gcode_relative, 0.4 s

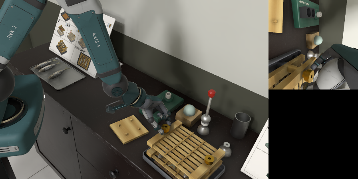R 543 -3 964, 45 -52 -73, 66 74 -13, 24, tips 15 20 124, 15 74 125, 6 44 74. Base. Camera 343 -625 1597, 12 79 -60, 99 -15 1

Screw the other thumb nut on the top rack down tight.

G91 G1 X-0.2 Y-0.4 Z0.2 A-1.7 B-1.4 C1.6 S23.8
